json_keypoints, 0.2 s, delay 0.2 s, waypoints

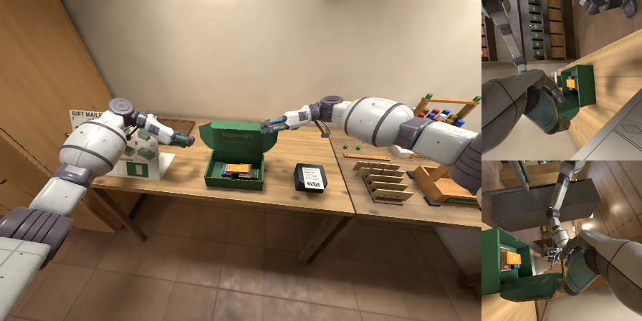R 803 -192 1017, 42 73 -54, -59 68 44, 47, tips 22 26 153, 31 99 153, 6 88 154. L 846 171 961, 51 -62 -59, 77 64 0, 40, tips 21 -28 153, 30 -88 155, 6 -88 154. Base. Head -6 45. Camera 191 -8 1456, 70 -7 -71, -10 -99 0
{"right": {"points": [752.4, -279.0, 1082.1, 822.6, -214.4, 1002.0, 783.4, -169.5, 1031.7], "thumb": [21.8, 26.4, 153.1], "index": [31.1, 98.6, 153.3], "middle": [6.2, 88.2, 154.5]}, "left": {"points": [784.8, 245.2, 1032.1, 869.4, 189.6, 961.0, 823.2, 151.5, 961.1], "thumb": [21.2, -28.0, 153.5], "index": [29.7, -88.3, 155.0], "middle": [5.9, -88.3, 154.2]}, "base": [0.0, 0.0, 0.000], "head": [-0.103, 0.787]}

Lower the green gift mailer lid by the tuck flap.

{"right": {"points": [775.1, -262.6, 1047.1, 854.8, -201.6, 976.2, 813.0, -168.6, 977.5], "thumb": [22.1, 36.3, 151.7], "index": [30.2, 92.4, 154.1], "middle": [6.2, 86.0, 154.4]}, "left": {"points": [787.3, 245.3, 1030.1, 871.5, 189.2, 959.1, 825.0, 151.4, 959.1], "thumb": [21.1, -28.1, 153.4], "middle": [6.0, -88.4, 154.2]}, "base": [-0.5, -0.3, 0.000], "head": [-0.108, 0.787]}
